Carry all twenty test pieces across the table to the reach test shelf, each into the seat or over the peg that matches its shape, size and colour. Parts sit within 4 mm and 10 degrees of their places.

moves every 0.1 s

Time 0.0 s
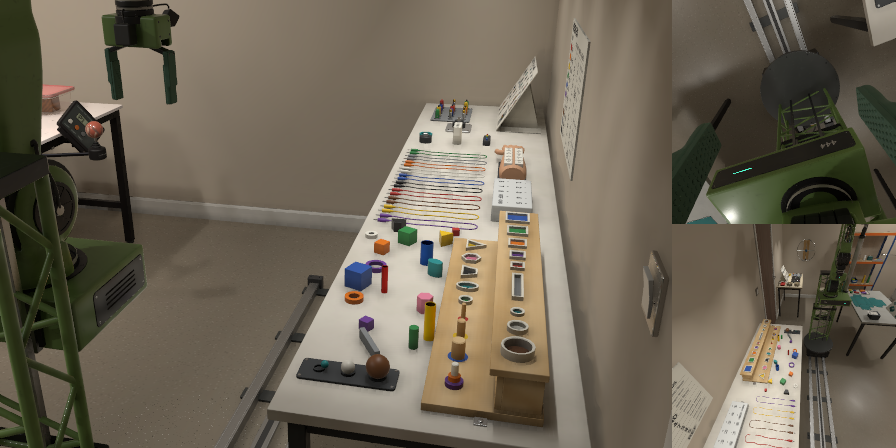C523 R416572571499600502594502466104e390420504

hold
B500500496
B498500487
B496500475
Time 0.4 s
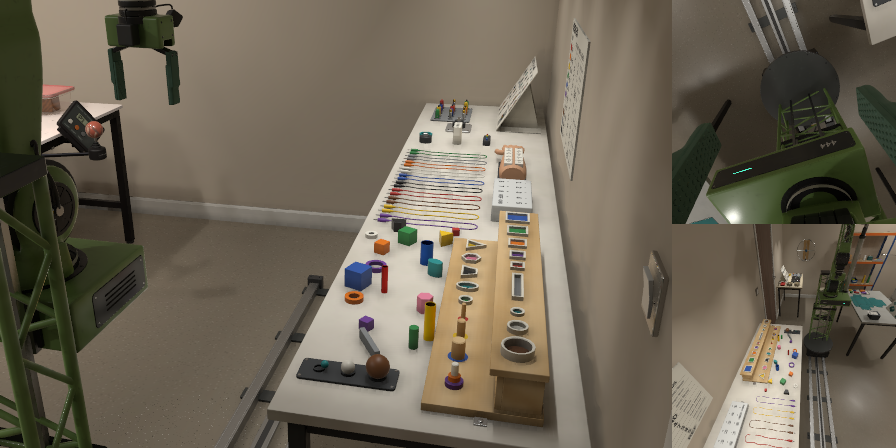C523 R418572570499600501593502463104e390420503

B495500462
B494500451
B493499442
B491499434
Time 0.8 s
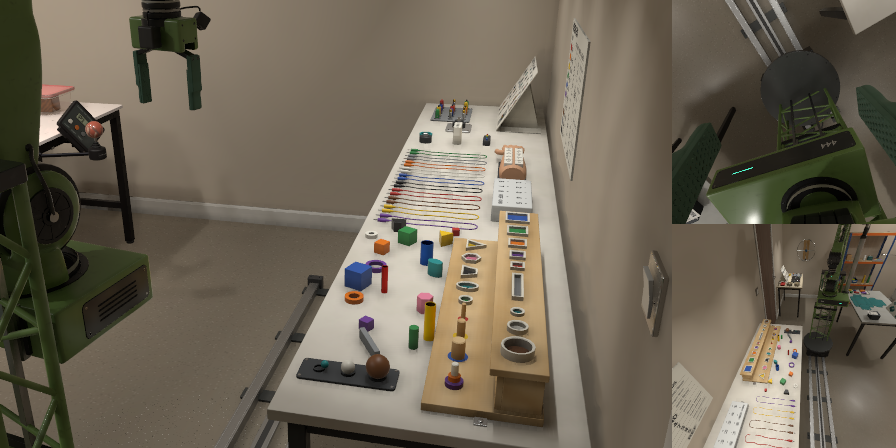C523 R431572560499600502586502449104e393420499

B490499429
B490498426
B491497425
B491497427
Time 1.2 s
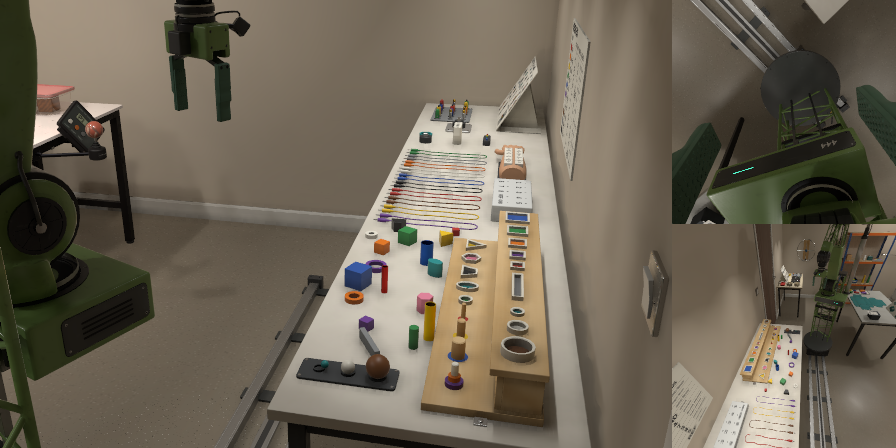C523 R448572543499600502572502431104e397420492

B491497431
B493496437
B494496444
B495497454
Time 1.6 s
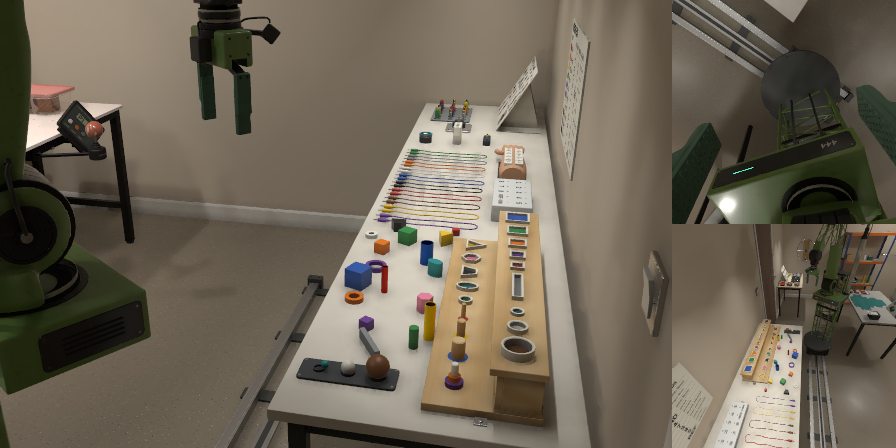C523 R460572525499600502558502418104e400420485

B496498465
B498498477
B499499489
hold
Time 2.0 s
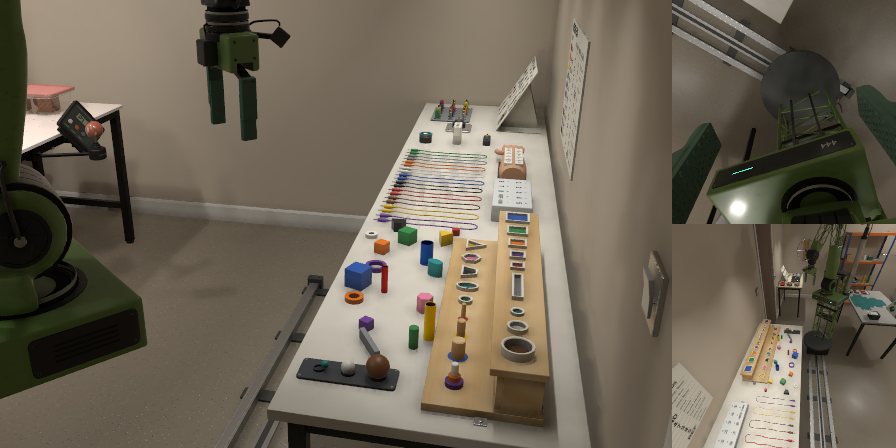C523 R463572519500600502553502415104e401420482

hold
hold
hold
hold
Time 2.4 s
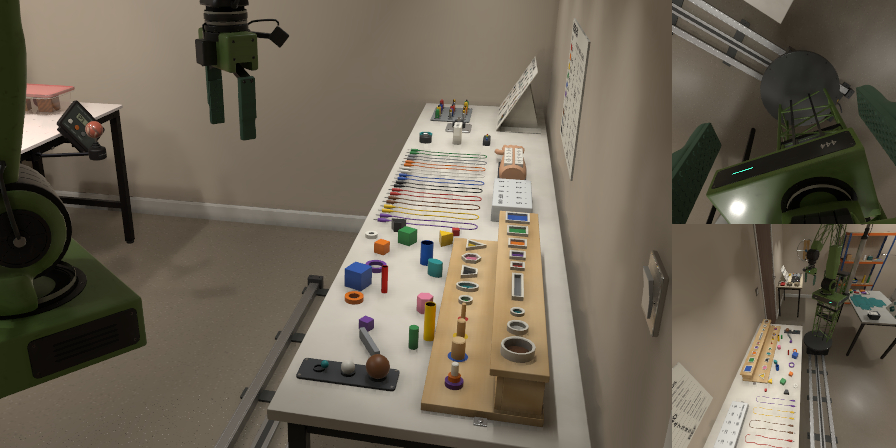C523 R462572520500600502553502415104e401420482

R504506504500501500485
R510514509500502500460
R517525517500507500460
R522533522500513500460
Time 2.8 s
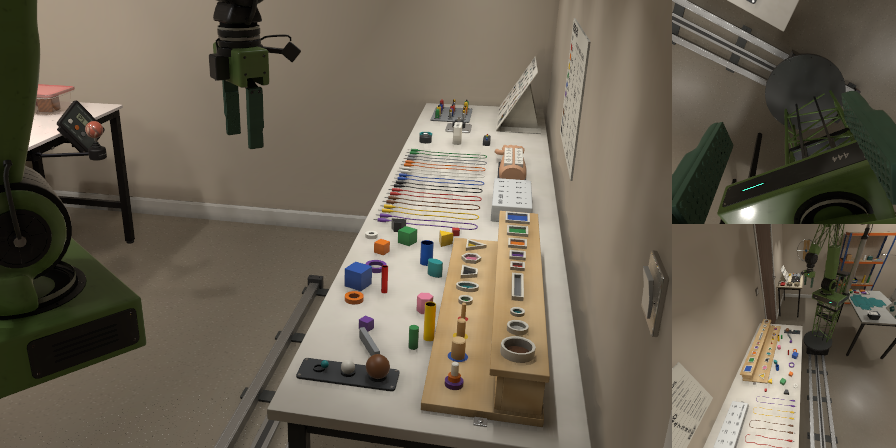C523 R468580525500600502546502411075e411421489

R525536524500517500460
R525537525500518500460
R524537525501519499471
R524537525501519499500
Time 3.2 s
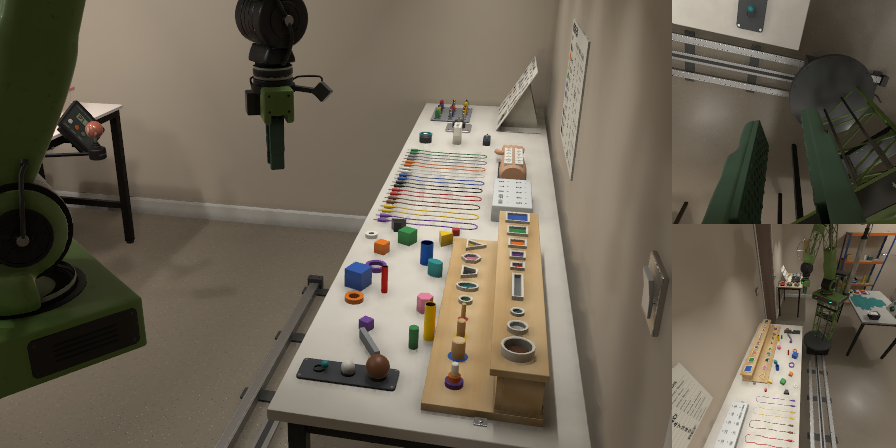C523 R479596536501600502519502402025e436428506

R525537524500519500500
R525537524500519500500
R525538525500518499500
R524537525501518499500
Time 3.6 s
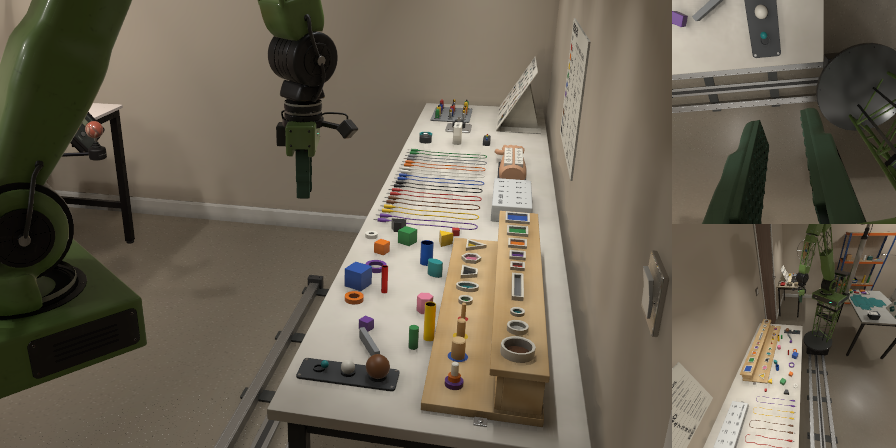C523 R490613547501600501491501400025e458440523

R521535523501515499500
R518531518500510499500
R511522512500505499500
R505514506501502500500
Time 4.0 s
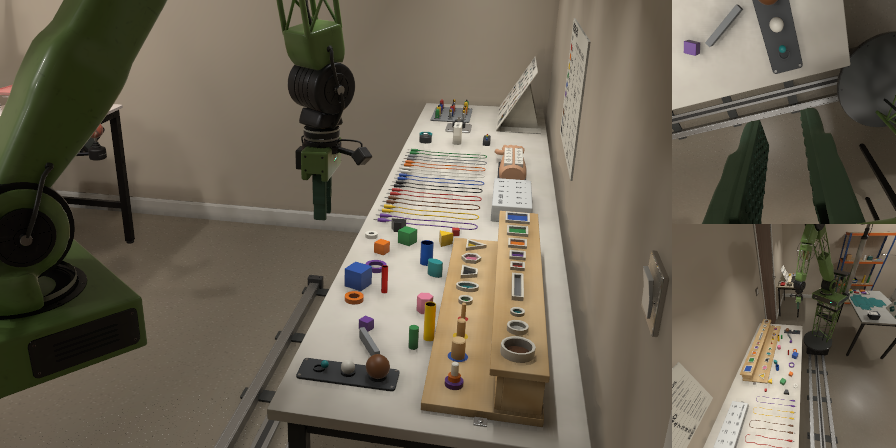C523 R496625555502600501477501403025e471451535

R501507501
hold
hold
hold
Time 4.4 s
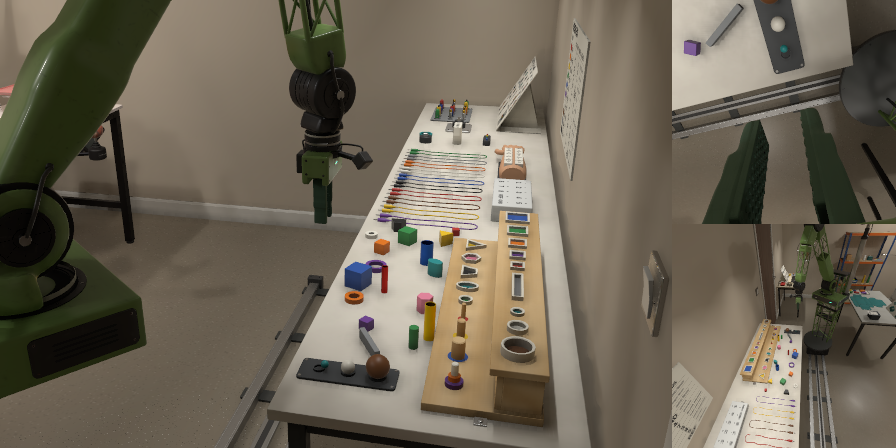C523 R497626555501600502477502403025e473453536

hold
hold
R500502500
R500506500e499506501
R500510500e498511500
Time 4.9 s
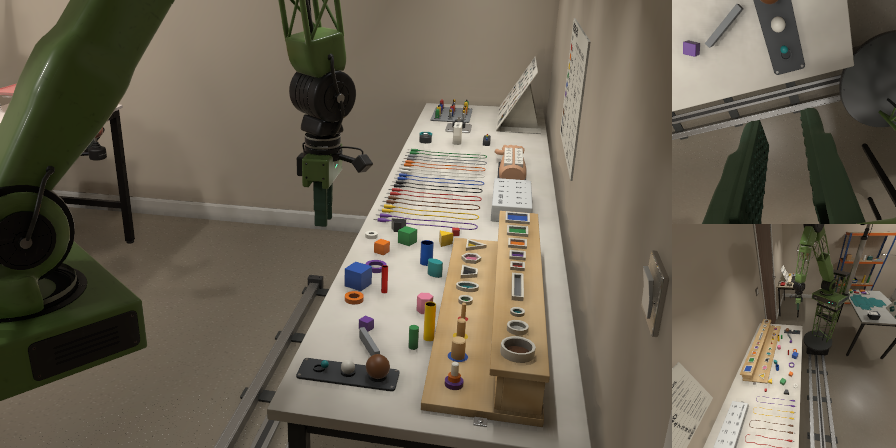C523 R497629555501600502477502403025e474454537

R500513500e498514499
R500517500e499517500
R500522500e501521502
R500525500e503524504
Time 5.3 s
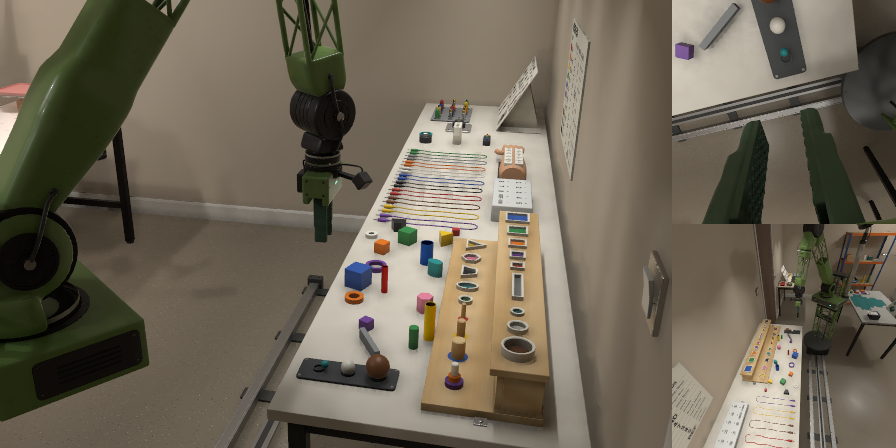C523 R497637555502600502477502403025e474462537

R500524500e502523503
R500522500e500521501
R500521500e500521501
R500520500e499520500
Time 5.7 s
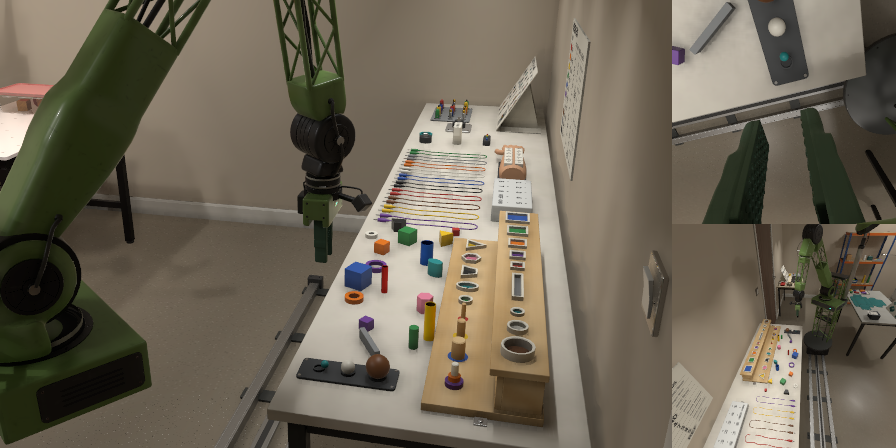C523 R497647555502600502477502403025e475472537

R500521500e500521501
R500520500e499520500
R500520500e499520500
R500519500e499520500
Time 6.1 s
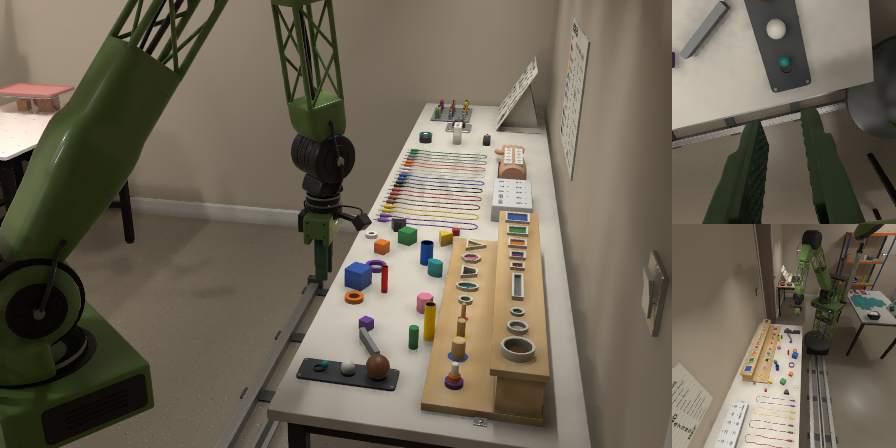C523 R497656555501600502477502403025e475481537

R500520500e500520501
R500520500e500520501
R500520500e499519500
R500520500e499520500
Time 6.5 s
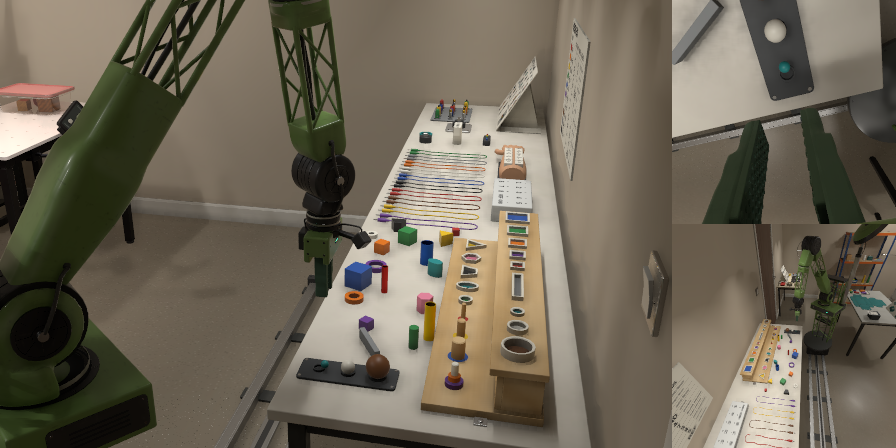C523 R497665555502600502477502403025e475490537

R500520500e499520500
R500520500e500520501
R500520500e500519501
R500519500e499519500
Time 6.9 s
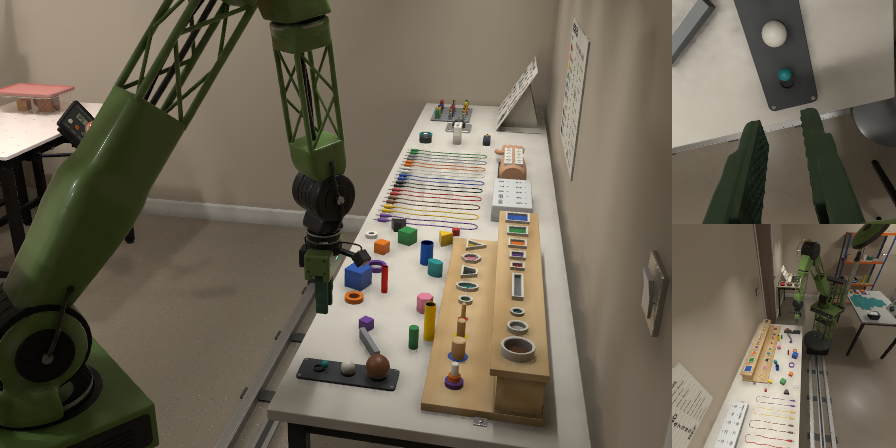C523 R497674555501600502477502403025e475499537

R500519500e498519500
R500519500e499520500
R500520500e499519500
R500520499e499520500
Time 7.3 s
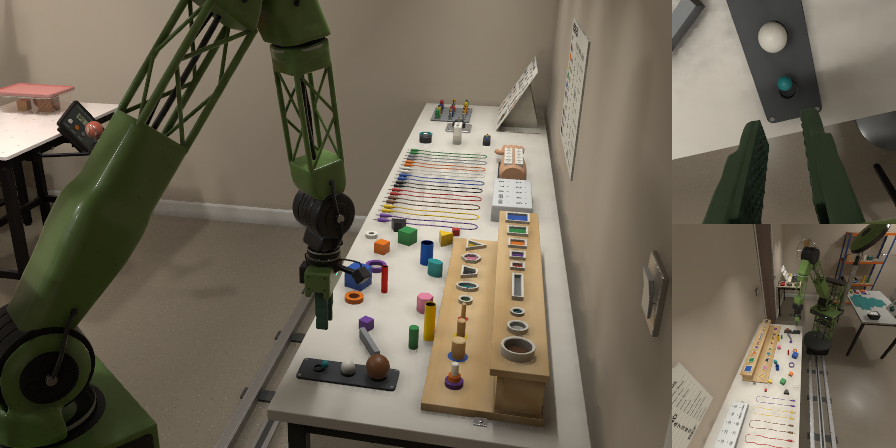C523 R497683555502600502477502403025e474507537

R500521500e500521501
R500520500e500520501
R500520500e500519501
R500519500e499519500
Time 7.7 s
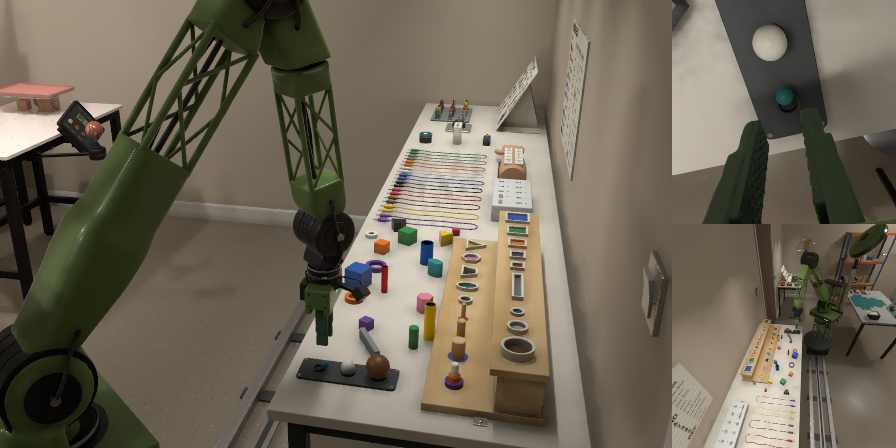C523 R497692555502600502477502403025e475516537

R500518500e498519499
R500515500e495516497
R500512500e495513497
R500507500e498508499
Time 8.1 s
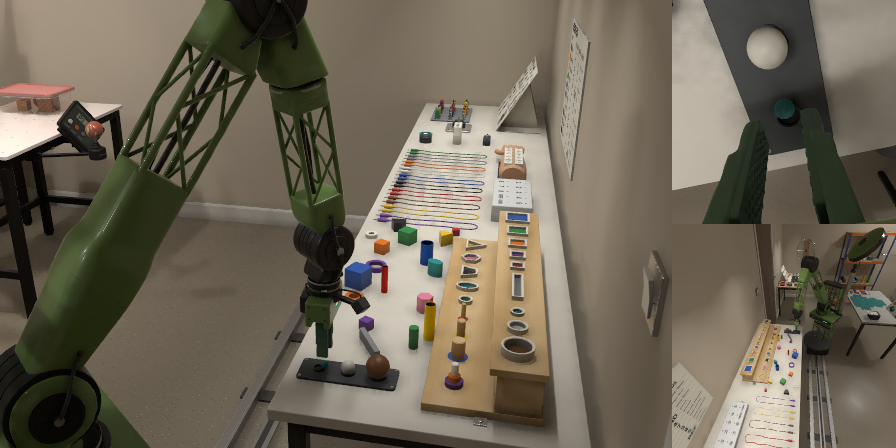C523 R496698555501600502477502403025e473524536

R500503500e500503501
hold
hold
hold
